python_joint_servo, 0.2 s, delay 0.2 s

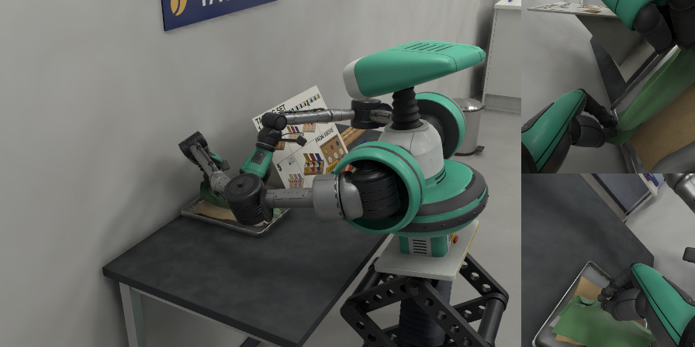R joints 86 40 -76 103 91 -67 -30, 482 -26 908, 10 -9 -99, 3 100 -9, 0, tips 13 42 124, 24 49 125, 2 49 125, -10 43 56, -22 42 51. L joints 85 14 -68 54 95 -60 -67, 664 -29 908, 32 -9 -94, 3 100 -8, 0, tips 15 -39 125, 23 -49 125, 8 -50 126, -10 -42 56, -22 -42 51. Torso joints 212. Base. Camera -282 1267 1676, 46 -78 -42, -87 -49 -3
right.servo_j([1.498, 0.692, -1.334, 1.801, 1.593, -1.161, -0.531])
right.gripper.move(0.000)
right.move_thumb(0.013, 0.042, 0.124)
right.move_index(0.024, 0.049, 0.125)
right.move_middle(0.002, 0.049, 0.125)
right.move_ring(-0.010, 0.043, 0.056)
right.move_little(-0.022, 0.042, 0.051)
left.servo_j([1.477, 0.242, -1.184, 0.951, 1.658, -1.039, -1.173])
left.gripper.move(0.000)
left.move_thumb(0.015, -0.039, 0.125)
left.move_index(0.023, -0.049, 0.125)
left.move_middle(0.008, -0.050, 0.126)
left.move_ring(-0.010, -0.042, 0.056)
left.move_little(-0.022, -0.042, 0.051)
torso.move(0.212)
base.move(0.000, 0.000, 0.000)

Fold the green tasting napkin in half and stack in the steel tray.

right.servo_j([1.501, 0.672, -1.341, 1.789, 1.585, -1.168, -0.522])
right.move_thumb(0.017, 0.065, 0.114)
right.move_index(0.021, 0.038, 0.121)
right.move_middle(0.005, 0.039, 0.119)
right.move_little(-0.021, 0.042, 0.051)
left.servo_j([1.463, 0.254, -1.172, 0.956, 1.668, -1.033, -1.189])
left.move_thumb(0.017, -0.065, 0.115)
left.move_index(0.020, -0.037, 0.120)
left.move_middle(0.004, -0.038, 0.119)
left.move_little(-0.021, -0.042, 0.051)
